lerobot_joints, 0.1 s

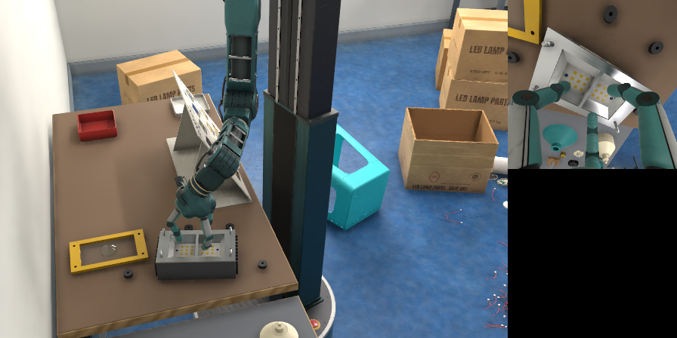R joints -48 4 92 -39 -88 -101, 355 199 98, 0 0 -100, -84 54 0, 62, tips 0 -47 153, 30 18 153, -31 18 153. Torso joints 844. Base. Camera 867 1204 1117, -46 -67 -58, -83 56 0
{"j1.pos": -47.8, "j2.pos": 3.6, "j3.pos": 91.6, "j4.pos": -39.5, "j5.pos": -87.9, "j6.pos": -100.8, "grip.pos": 42, "thumb_x.pos": 0.0, "thumb_y.pos": -47.0, "thumb_z.pos": 152.8, "index_x.pos": 30.4, "index_y.pos": 17.6, "index_z.pos": 152.6, "middle_x.pos": -30.6, "middle_y.pos": 17.7, "middle_z.pos": 152.6, "t1.pos": 844.2, "forward.pos": 0.0, "left.pos": 0.0, "turn_left.pos": 0.0}

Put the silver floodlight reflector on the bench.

{"j1.pos": -47.8, "j2.pos": 3.6, "j3.pos": 90.7, "j4.pos": -39.5, "j5.pos": -87.2, "j6.pos": -100.2, "grip.pos": 27, "thumb_x.pos": 0.0, "thumb_y.pos": -35.0, "thumb_z.pos": 152.8, "index_x.pos": 19.4, "index_y.pos": 11.6, "index_z.pos": 152.6, "middle_x.pos": -19.6, "middle_y.pos": 11.7, "middle_z.pos": 152.6, "t1.pos": 844.3, "forward.pos": -0.1, "left.pos": 0.0, "turn_left.pos": 0.0}
